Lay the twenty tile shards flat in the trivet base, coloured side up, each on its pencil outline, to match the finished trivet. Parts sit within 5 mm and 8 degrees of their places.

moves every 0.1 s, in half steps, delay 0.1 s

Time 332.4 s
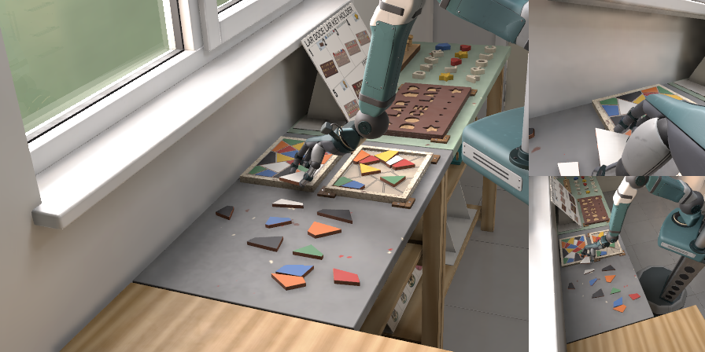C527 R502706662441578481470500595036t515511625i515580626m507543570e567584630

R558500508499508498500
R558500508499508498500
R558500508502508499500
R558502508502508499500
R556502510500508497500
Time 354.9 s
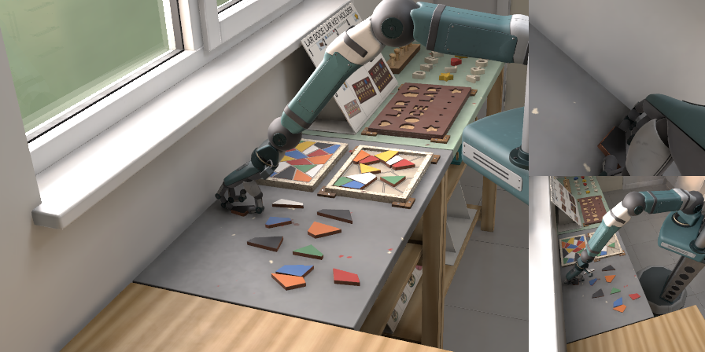C527 R465720645498600496408500540024t516520606i516574607m506544567e553605618

R499500496516476494500
R500500497516476494500
R500500497516478497500
R499500498516478497500
R500500500516480497500
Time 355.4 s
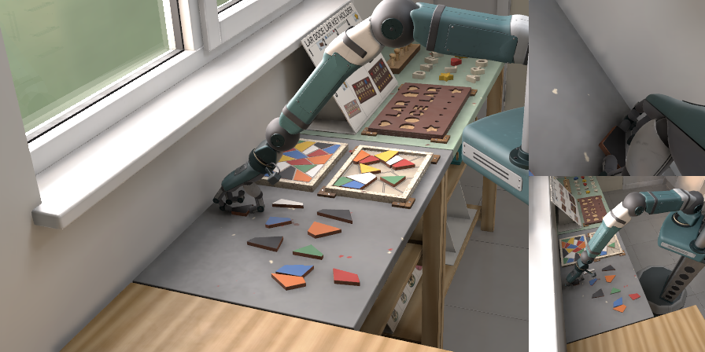C527 R465720645502599512402500519024t516520606i516574607m506544567e553605617

R500500500511484498500
R500498500510488499500
hold
hold
hold
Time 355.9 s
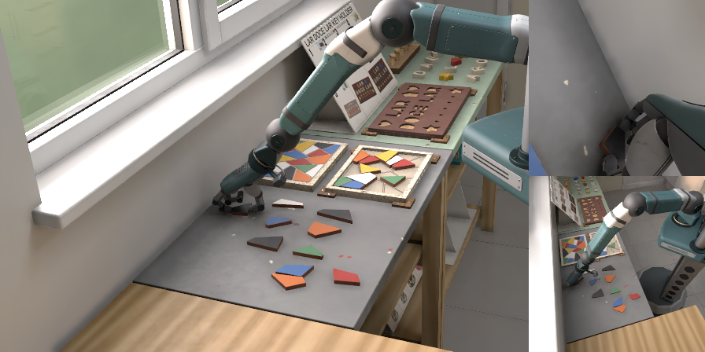C527 R465719645501598520400500507024t516520606i516574607m506544567e552605617

hold
R500498500
R500494500
R502490499
R503488500
R501486502
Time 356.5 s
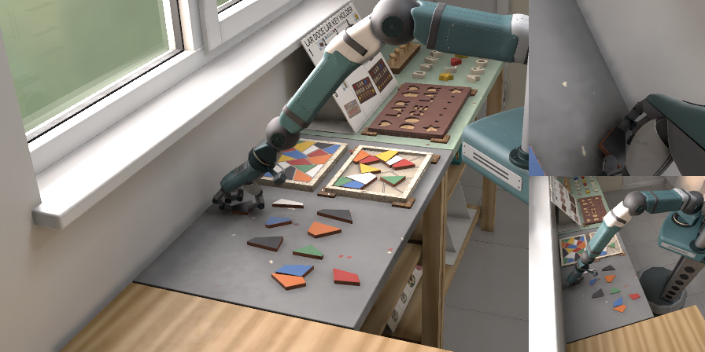C527 R465718645501598520400500507024t516520606i516574607m506544567e553604617

R507480505
R514478507500502500500
R522482510
R529486515500504500500
R535490520499506498500
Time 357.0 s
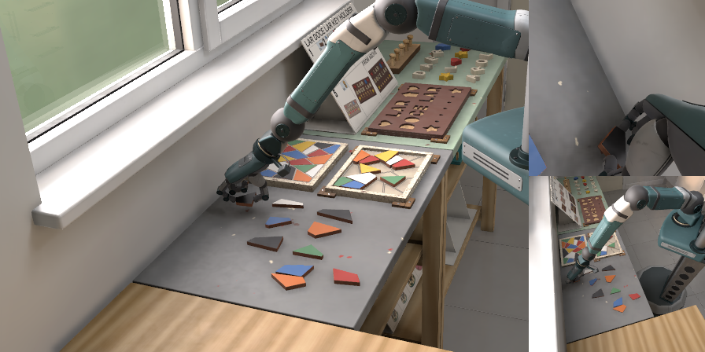C527 R469714647501598521400500509024t516520606i516574607m506544567e554598617

R542492521499506498500
R548494525500508500500
R552496526500508500500
R557496530500508500500
R560498530499510498500
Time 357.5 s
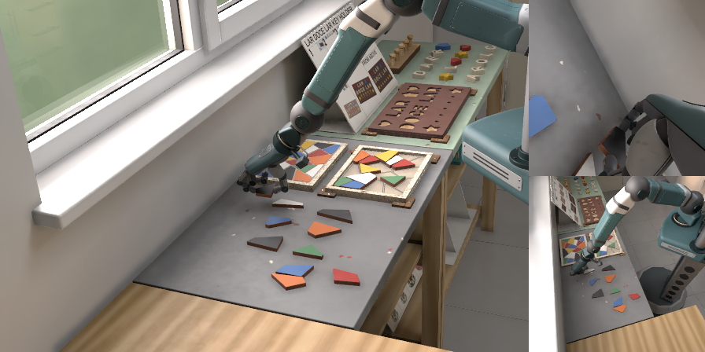C527 R482712653503598520401500515024t516520606i516574607m506544567e559591620

R560498530499510498500
R560498533499510498500
R560498533500510500500
R559498531500510500500
R562498531499510498500
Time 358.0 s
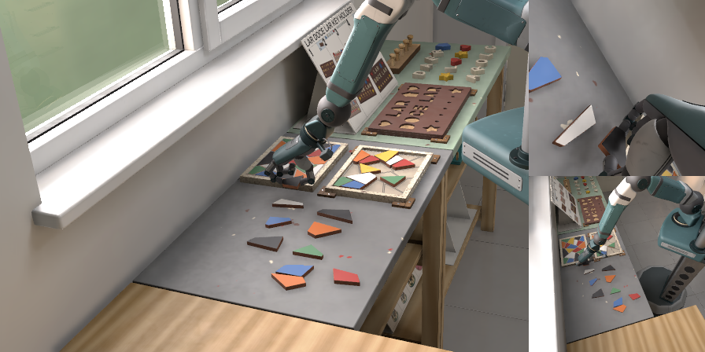C527 R498711661505598519403500525024t516520606i516574607m506544567e564584625

R562498531499512498500
R562500531500512500500
R560500533500512500500
R560498533499512498500
R563498533499512498500
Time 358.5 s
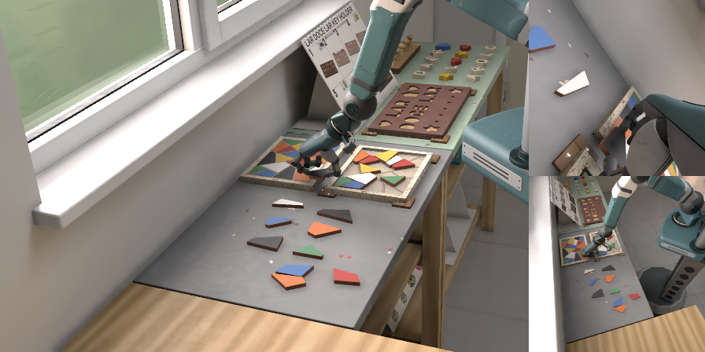C527 R514711669507598518407500536024t516520606i516574607m506544567e570580631

R561500534500512500500
R559500534500512500500
R560500533499514498500
R562500531499514498500
R562500531500514500500
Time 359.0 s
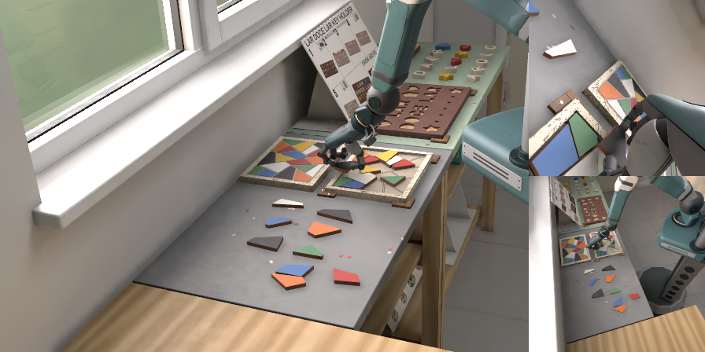C527 R531711677509598516412501547024t516520606i516574607m506544567e577577637

R560500533500514500500
R561500534500514500500
R563500533500514500500
R562500531500514500500
R562500531499514498500
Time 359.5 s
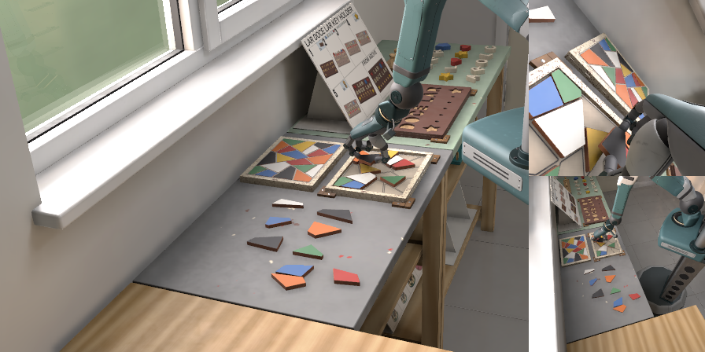C527 R547711685511598515419500558024t516520606i516574607m506544567e584575642

R559498531499514498500
R556500528500514500500
R552500526500514500500
R546500526500512500500
R542500521500510500500
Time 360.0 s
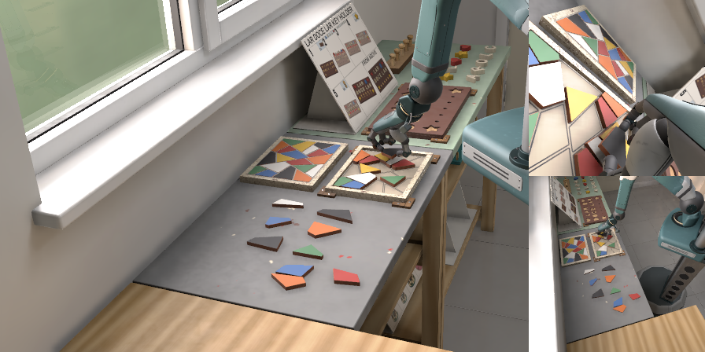C527 R561711693513598512427501569024t516520606i516574607m506544567e592574647

R538502520500510500500
R533502517500508500500
R529504515500506500500
R522506510502504499500
R514506507
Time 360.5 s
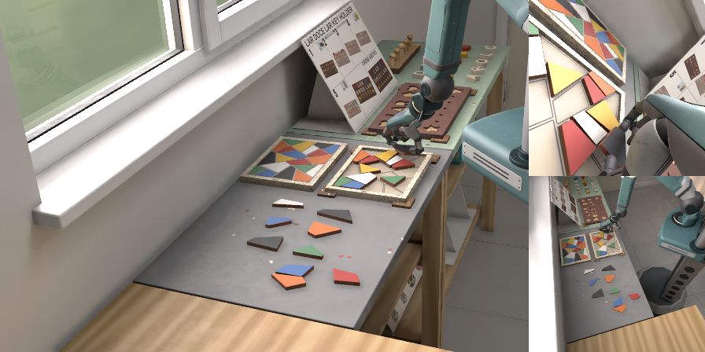C527 R570712697514598511433501574024t516520606i516574607m506544567e597574651

R507504505500502500500
hold
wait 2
R502502499
R500506500
R501510502501500502500
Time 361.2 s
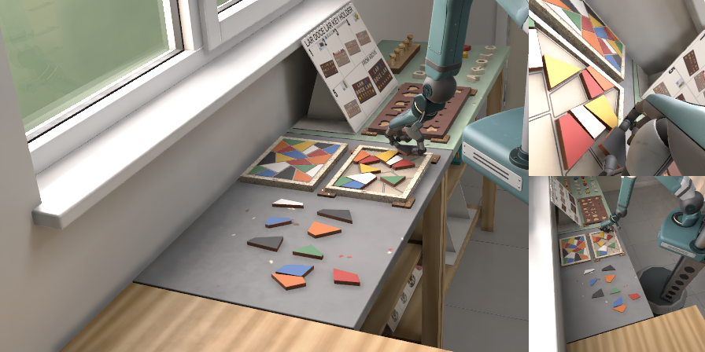C527 R571713698514598511433501575024t516520606i516574607m506544567e598575652

R500510500
R500506500
R500502500
hold
hold
Rt500504500i501495499m500500499
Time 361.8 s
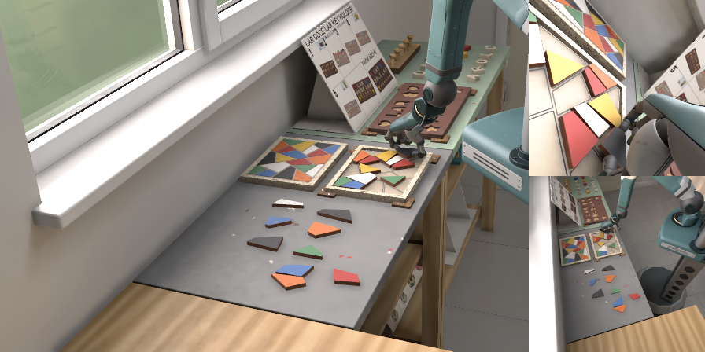C527 R571715698513598512434500575024t516520606i516574607m506544567e597577653

R499500498t500505499i501494498
Rt500502500i500498500m500501500
Rt500499500i500502500m500500501
Rt499497500i500504500
Ri500503500
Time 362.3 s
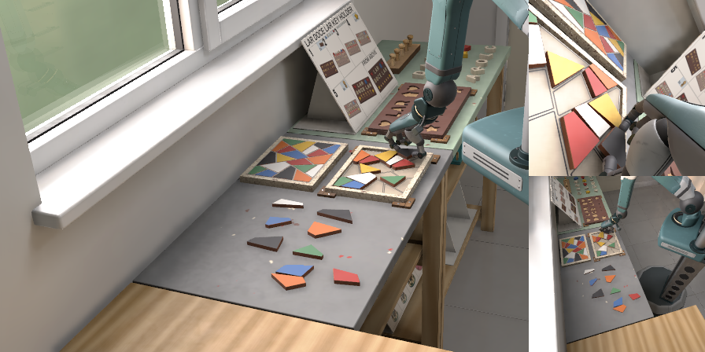C527 R571715698513598512434500575025t516519607i516575608m506544567e597577653

Rt500498500
Rm500500503
Rm500500504
Rt500499500m500500505
R500494500m500500504
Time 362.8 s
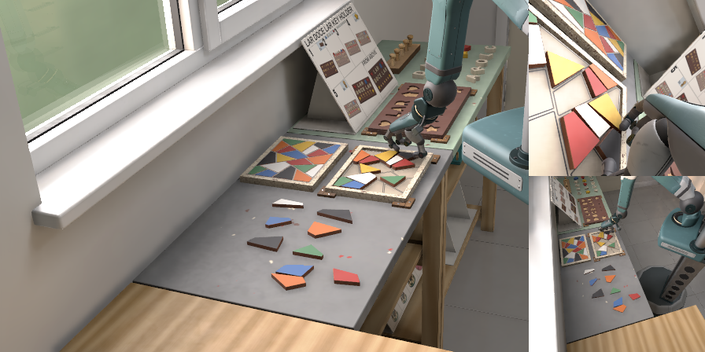C527 R571715698513598512434500575029t516517607i516577608m506544571e597577653

R500486500
R500478500
R502472499
R502472499
R500474500
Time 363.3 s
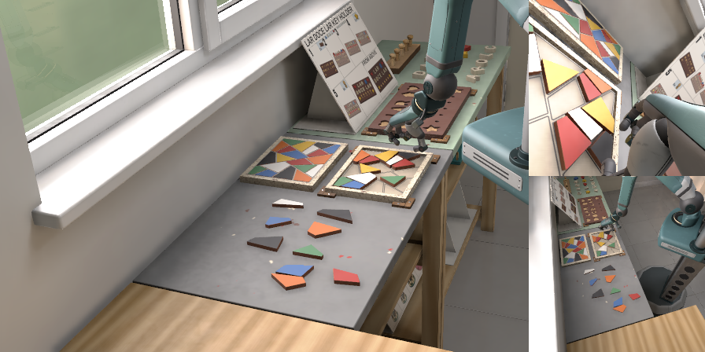C527 R571710697513598512434500575029t516516607i516577608m506544574e598573651

R500482500
R500490500
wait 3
Rt500499501i499502502
Rt501495508i498507510
Rt502487515i498517516
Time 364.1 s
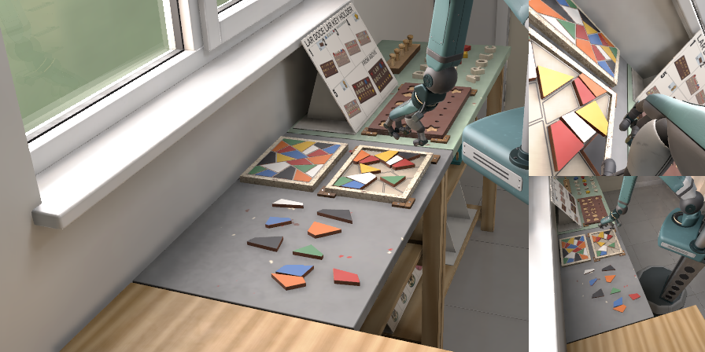C527 R571706697513598512434500575030t516516607i516578608m506544574e599570648

Rt499478515i499522514
Rt498478509i501517507
Rt499485502
Rt499494500i501504499
Rt500497499
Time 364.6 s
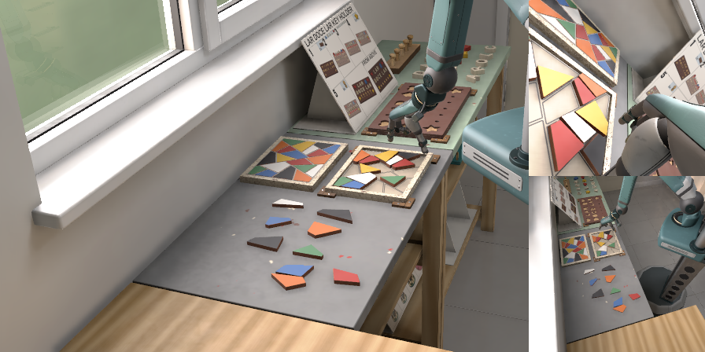C527 R571706697513598512434500575067t516491624i515603625m506544574e599570648

hold
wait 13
R499500498t500502501i500499501
R490496495500498500500t500517502i500489502
R480492486500496503500
R465494475499500508500i500485501
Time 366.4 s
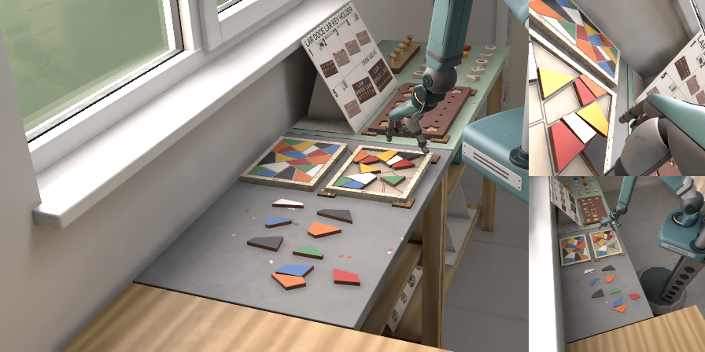C527 R570706697513598512433500574067t515491624i515602625m506544574e599570648

R453496467496506514500t500508499i500488500
R439498460493510519500t500510500i500490500
R430498452491512523500t500513500i500489500
R426500448491512526500t500512500i500489500
R424500446490512528500t500509500i500489500
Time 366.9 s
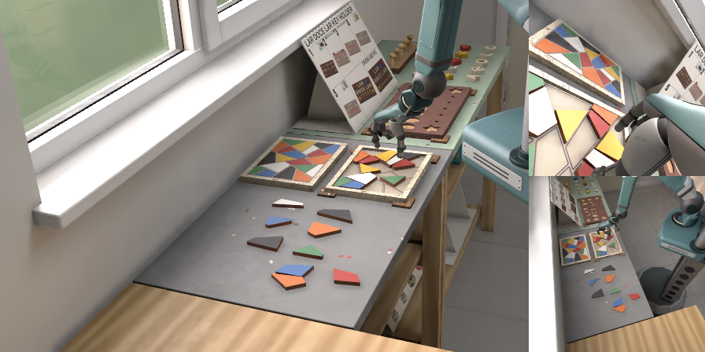C527 R556705688499600507438494578036t515512625i515583626m506544574e592570643

R422500446487512527500t500502499i500496499
R422500446485512526500t501515497i502484497m500500498
R422500443484510527500t500502499i500495499m500500501
R423502445484510527500t501514497i502484497m500500498
R424502446483510526500t499495501i499506501m500500501
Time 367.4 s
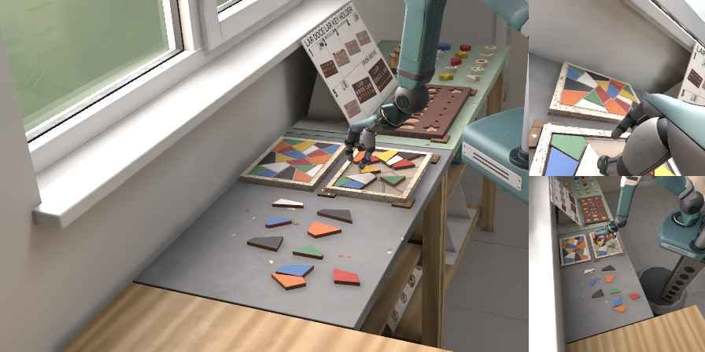C527 R535705673475597497449490586013t516527623i516566624m506544573e582572637

R424502446483510526500
R424504446480510525500
R424506446480510525500i499504501
R427506449478510524500
R432508453479508521500
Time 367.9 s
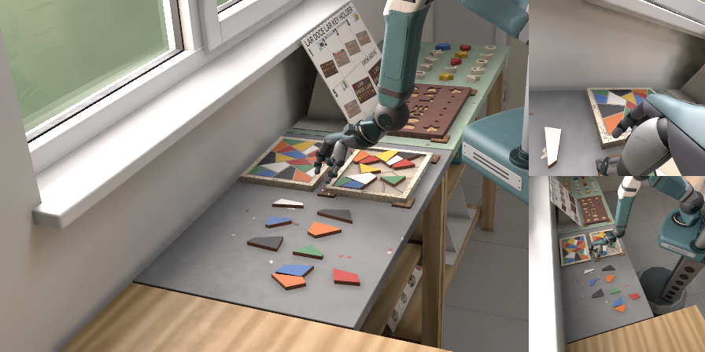C527 R513705659452586484460495591020t515522624i515572625m506544574e571578630

R441514456483506517500
R450520464488502513500
R469526479
R486526491
R497516497
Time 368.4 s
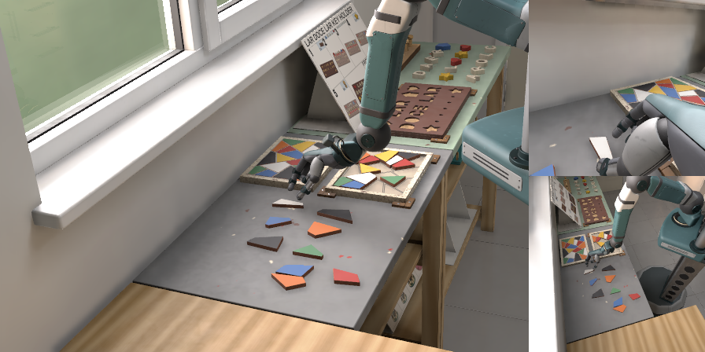C527 R498710649440576475464502593021t515522624i515572626m507544574e563586625

R500506500500500500500
R500500500
hold
hold
R501504502
R501508502
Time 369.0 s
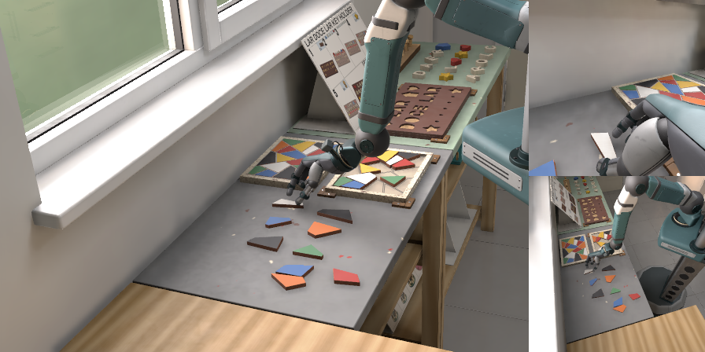C527 R498712648440576475464502593021t515522624i515572626m507544574e562588625

R501512502
R501514502
R500510500
R498506501
R498502501503496495500
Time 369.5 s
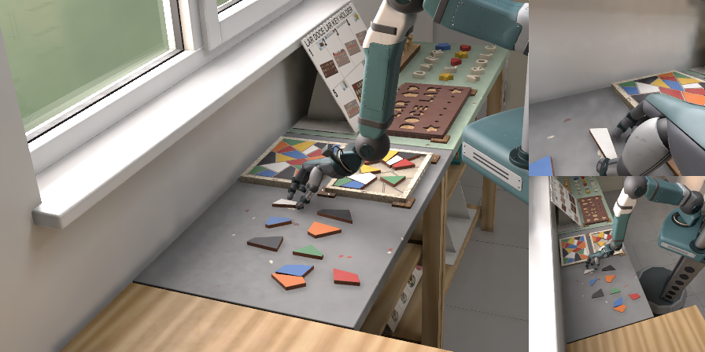C527 R498715648440576475464502593021t515522624i515572626m507544574e561591626

R497498503507490486500
R497496503508486482500
R495496504509484479500
R494498505510482478500
R493498504511480480500
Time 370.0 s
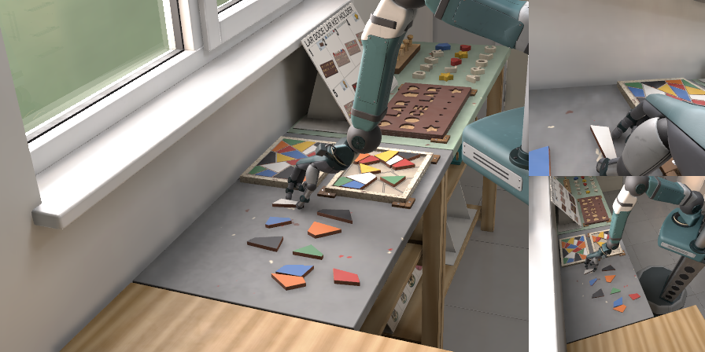C527 R497715649454585475454502589021t515522624i515572626m507544574e562588626

R493496504513478481500
R494496502513478481500
R494498502514478483500
R493498504514476483500
R491498502515476484500
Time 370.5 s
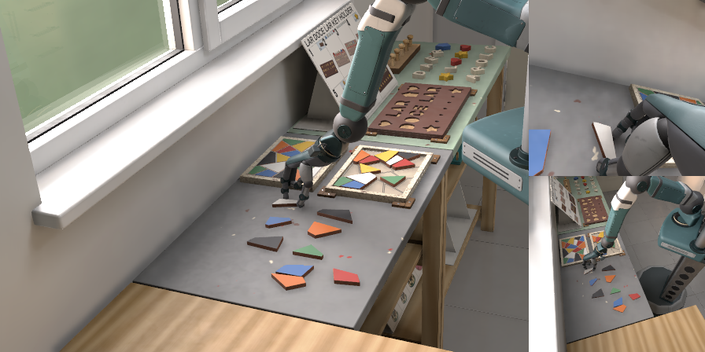C527 R496715650475595479437501578021t515522624i515572626m507544574e563586625

R493498501514476485500
R493500501515476487500
R493500501515474487500
R493500501515474490500
R493500501515476490500
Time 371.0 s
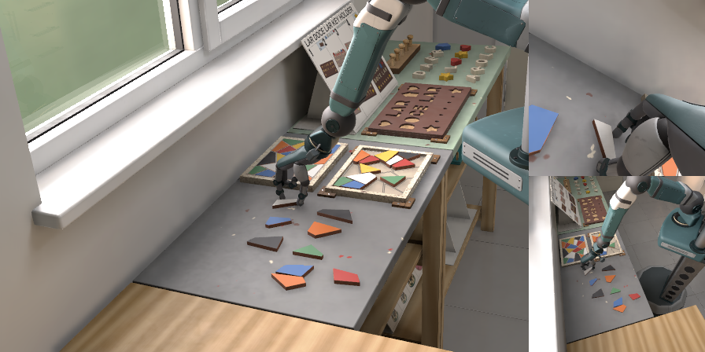C527 R495715651492599488420501560021t515522624i515572626m507544574e563586624

R494500500516474491500
R494498500518474493500
R494500500516474491500
R494500500516474491500
R493500498516474494500
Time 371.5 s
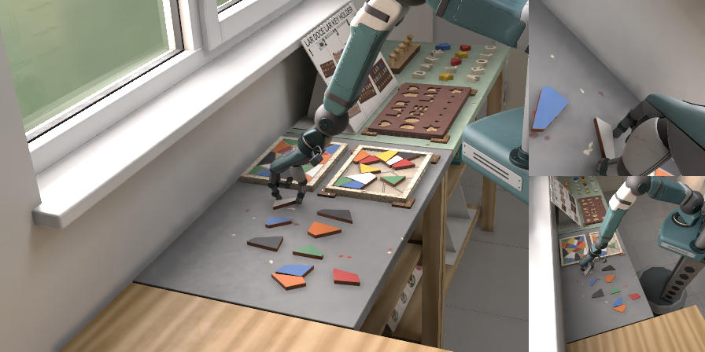C527 R494715652502600503408501539021t515522624i515572626m507544574e562587623

R493500498516474494500
R493500498516474494500
R493500498517474496500
R495500497519476497500
R496500495519476497500
